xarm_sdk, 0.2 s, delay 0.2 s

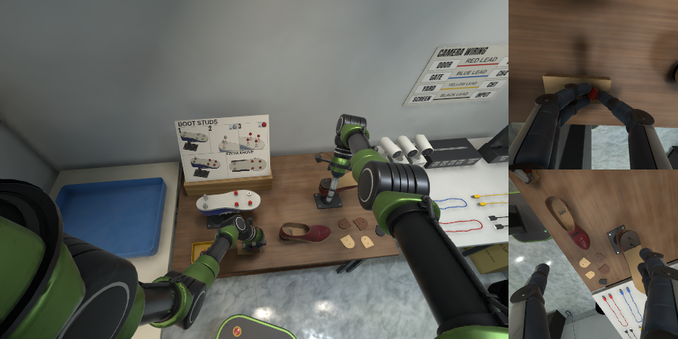R 672 -116 1089, 0 0 -100, 100 0 0, 126, tips 0 -75 146, 12 74 147, -12 74 147. L 454 126 793, 0 -2 -100, 36 -93 2, 10, tips 0 15 146, 12 -12 147, -12 -12 147. Base. Camera 106 21 1841, 58 17 -80, 28 -96 0
right.set_servo_cartesian([672.0, -116.1, 1089.5, -179.8, 0.0, 90.0])
right.set_gripper_position(850)
right.move_thumb(0.0, -74.9, 145.6)
right.move_index(11.5, 73.6, 146.7)
right.move_middle(-11.5, 73.6, 146.7)
left.set_servo_cartesian([453.5, 125.9, 793.3, 178.9, 0.2, 21.0])
left.set_gripper_position(66)
left.move_thumb(0.0, 14.9, 146.1)
left.move_index(11.5, -11.9, 146.8)
left.move_middle(-11.5, -11.9, 147.0)
base.move(0.0, 0.0, 0.0)

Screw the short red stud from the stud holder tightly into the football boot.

right.set_servo_cartesian([672.0, -115.9, 1089.5, -179.8, 0.0, 90.0])
left.set_servo_cartesian([453.8, 127.2, 792.0, 178.8, 0.2, 21.0])
left.set_gripper_position(0)
left.move_thumb(0.0, 14.6, 145.6)
left.move_index(11.5, -4.8, 146.9)
left.move_middle(-11.5, -4.9, 147.0)
